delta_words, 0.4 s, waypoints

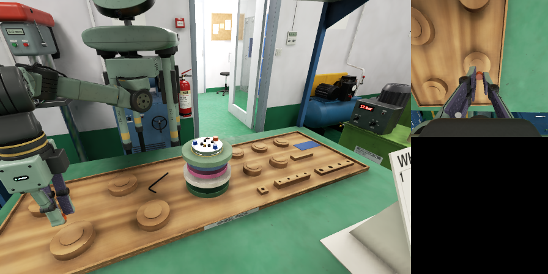R -305 306 267, 0 100 -1, 34 -1 -94, 14. Base. Camera 418, -1 45 89, 100 1 0

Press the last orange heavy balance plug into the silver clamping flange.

R right 128 up 49 away 98 tipaway 1 close 13 B500500500
